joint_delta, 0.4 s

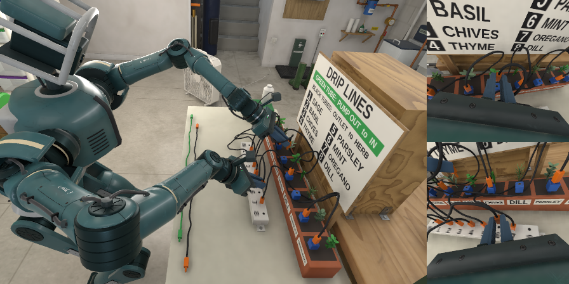R joints 110 36 -119 106 -139 44 84, 608 -108 889, 79 22 -56, 27 -96 0, 11. L joints 113 13 -118 72 -110 37 63, 700 11 961, 79 -25 -56, -30 -95 0, 11. Torso joints 251. Base. Camera 429 -582 1435, 4 77 -64, 100 -1 6

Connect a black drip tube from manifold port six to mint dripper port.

R468489507495464513525489 L480493494506455496543489 B500500500
